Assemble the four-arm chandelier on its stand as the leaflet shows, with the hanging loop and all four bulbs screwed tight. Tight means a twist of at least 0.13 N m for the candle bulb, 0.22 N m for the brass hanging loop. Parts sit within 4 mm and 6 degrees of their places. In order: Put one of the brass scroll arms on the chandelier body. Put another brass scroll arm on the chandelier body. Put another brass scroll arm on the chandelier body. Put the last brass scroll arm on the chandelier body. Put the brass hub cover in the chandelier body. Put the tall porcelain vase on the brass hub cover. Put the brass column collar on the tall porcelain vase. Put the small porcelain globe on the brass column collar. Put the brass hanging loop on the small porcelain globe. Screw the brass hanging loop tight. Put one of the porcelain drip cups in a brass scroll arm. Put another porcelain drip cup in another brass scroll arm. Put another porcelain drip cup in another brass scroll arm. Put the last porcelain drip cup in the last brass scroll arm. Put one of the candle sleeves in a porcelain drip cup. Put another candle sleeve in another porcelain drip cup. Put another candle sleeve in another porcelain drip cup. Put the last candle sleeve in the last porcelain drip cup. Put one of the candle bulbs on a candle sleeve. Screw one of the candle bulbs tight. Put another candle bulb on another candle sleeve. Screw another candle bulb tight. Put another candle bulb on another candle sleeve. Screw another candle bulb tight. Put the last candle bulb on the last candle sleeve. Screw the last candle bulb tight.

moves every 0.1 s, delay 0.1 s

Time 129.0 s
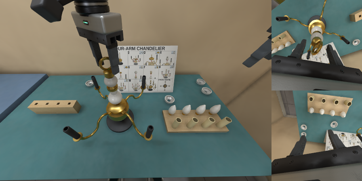C546 R587533312508598520407514467064e624507249 L478538310500600500416500554060e414480278 E500546

L500500500500444501500
L500500500500444501500
L500500500501445500500e506491492
L500500500501445500500e501497498
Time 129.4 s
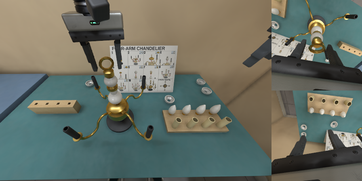C546 R587532312508598520407514467064e624507249 L478538311500600500404500471060e418473273 E500546

L500500500500444500500e499501502
L500500500499444500500e501501500
L500500500500444500500e503498498
L500500500500444501500
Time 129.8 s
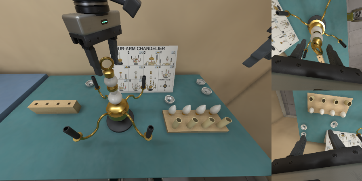C546 R587533312508598520407514467064e624507249 L478538311500600500459500409060e418472272 E500546

L500500500500451500460
L500500500500473500460
L500500500500492500460
L500500500500499500479
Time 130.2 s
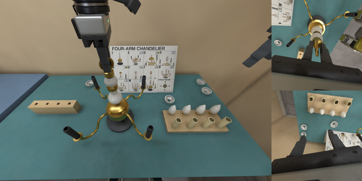C546 R587533312508598520407514467064e624507249 L478538310500600500514500401010e421469269 E500546

hold
hold
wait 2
L500500500500524500500
L500500500500548500500
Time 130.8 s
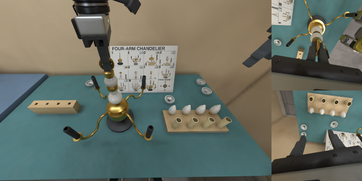C546 R587533312508598520407514467064e624507249 L478538310500600500509500400007e421469269 E500546

L500500501500556500500
L500500501500556500500
L500500501500555500500
L500500501500555500500e493514511
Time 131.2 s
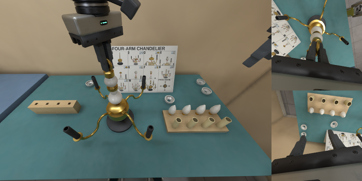C546 R587533312508598520407514467064e624507249 L478538310500600500432500427007e416476275 E500546

L500500501500556500500
L500500501500556500500
L500500501500556500500
L500500501499556500500e496513510
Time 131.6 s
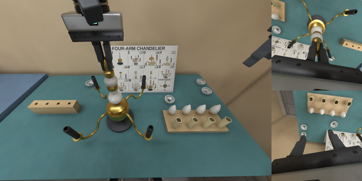C546 R587532312508598520407514467064e624507249 L478538310500600500400500503007e413482280 E500546

L500500501499556500500
L501500501500556500500
L501500501499556500500
L501500501499556500500e499512508
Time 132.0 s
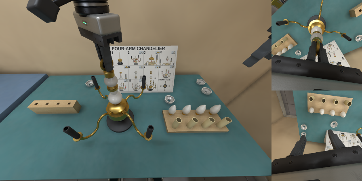C546 R587532312508598520407514467064e624507249 L478538310500600500437500578007e411489285 E500546

L501500501499556500500
L501500501499556500500
L501500501499556500500
L501500500499556500500e500511507
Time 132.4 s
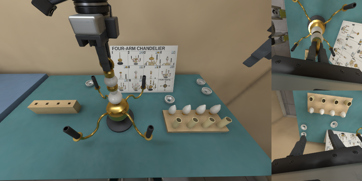C546 R587532312508598520407514467064e624507249 L478538310500600500517500598007e410495289 E500546

L501500500499556500500
L501500500499556500500
L501500500499556500500e501510506
L501500500499556500500e500500500
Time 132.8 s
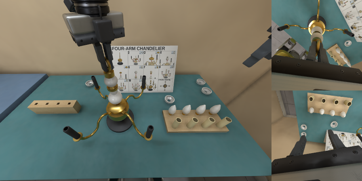C546 R587532312508598520407514467064e624507249 L478538310500600500586500552007e411500292 E500546

L500500500499556500500
L500500500499556500500e500500500
L500500500499556500500e500499500
L500500500499556500500
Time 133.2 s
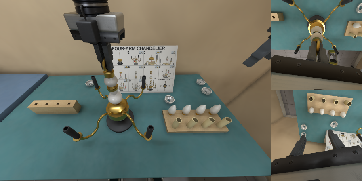C546 R587532312508598520407514467064e624507249 L478538311500600500595500469007e411501292 E500546

L500500500499556500500
L500500500499552500500e502509505
L500500500499532500500
L499500500500511500500
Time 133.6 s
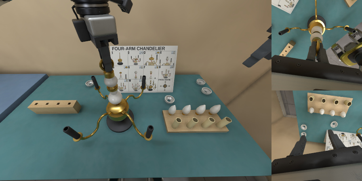C546 R587533312508598520407514467064e624507249 L478539310500600500546500411007e411505294 E500546

hold
hold
L500500500500500500540
L500500500500500500540
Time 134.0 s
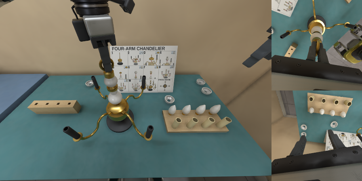C546 R587533312508598520407514467064e624507249 L478539310500600500542500409007e411505294 E500546

L500500500500500500540
L500500500500500500517
hold
hold
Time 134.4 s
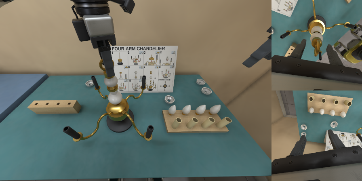C546 R587533312508598520407514467064e624507249 L478539310500600500542500409060e411505294 E500546

L500500500499496500500
L500500500499476501500
L500500500500455501500
L500500500501446500500e498488493
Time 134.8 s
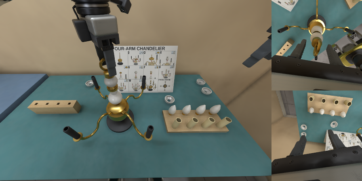C546 R587533312508598520407514467064e624507249 L478539310499600499563500423060e411505294 E500546

L500500500500444500500
L500499500500444500500
L500500500500444500500e499487493
L500500500500444500500
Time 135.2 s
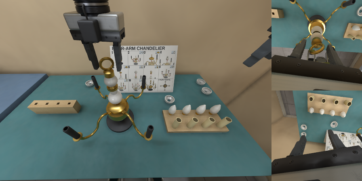C546 R587532312508598520407514467064e624507249 L478538310500600499600500497060e411500292 E500546

L500500500500444500500
L500500500500444500500e500486492
L500500500500444500500
L500500500500445500500
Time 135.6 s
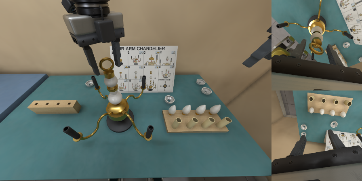C546 R587533312508598520407514467064e624507249 L478539310500600499568500574060e410494288 E500546

L500500500500445501500e502486491
L500500500500444501500
L500499500500444500500
L500500500500444500500e503485489
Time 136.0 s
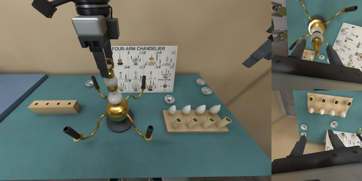C546 R587533312508598520407514467064e624507249 L478539311500600499489501599060e411488285 E500546

L500500500500444500500
L501499500501445501500
L500500500501445501500e507485488
L500500500500444500500
